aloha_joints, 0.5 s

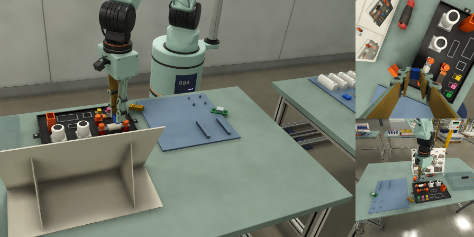R joints 40 36 95 1 48 34, 654 -515 914, 1 0 -100, -96 -27 -1, 25. Torso joints 5. Base. Camera 1671 -790 1617, -74 37 -56, 38 92 10
[0.694, 0.637, 1.654, 0.015, 0.842, 0.597, 0.14, 0.005, 0.000, 0.000, 0.000]

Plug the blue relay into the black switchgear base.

[0.841, 0.589, 1.766, 0.001, 0.783, 0.646, 0.00, 0.005, 0.000, 0.000, 0.000]
